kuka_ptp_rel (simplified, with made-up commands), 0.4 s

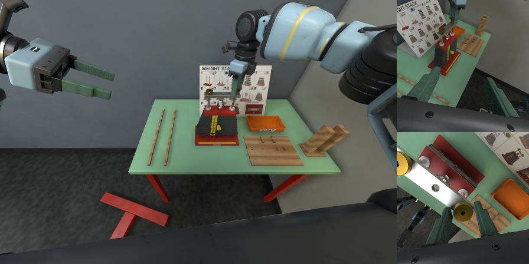R joints 128 24 -105 57 107 -90 165, 638 -223 294, 0 0 -100, 73 -69 0, 37. L joints 83 42 -21 108 -76 88 -20, 482 167 432, 17 -83 -54, -98 -20 -1, 74. Torso joints 439. Base. Head -7 49. Camera 174 -9 588, 65 -8 -75, -12 -99 0

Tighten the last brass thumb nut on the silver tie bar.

R: PTP_REL {A1 -0.45, A2 0.05, A3 1.11, A4 -0.13, A5 -0.80, A6 -0.62, A7 -8.50}
R: GRIP(37.3)
